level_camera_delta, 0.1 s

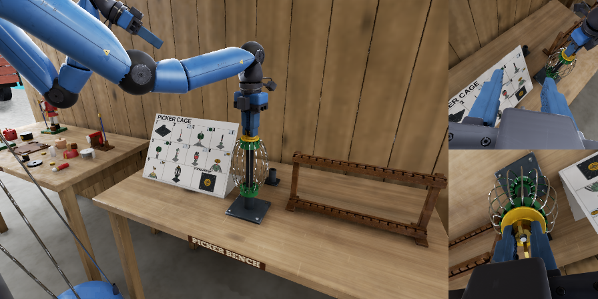R 75 258 737, 0 100 0, -73 0 68, 20. L -219 -6 886, 78 61 14, 18 0 -98, 49. Base. Camera 1309, -1 40 92, 100 3 0

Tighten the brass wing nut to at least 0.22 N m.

R500499500500499500534 L500500500 B500500500
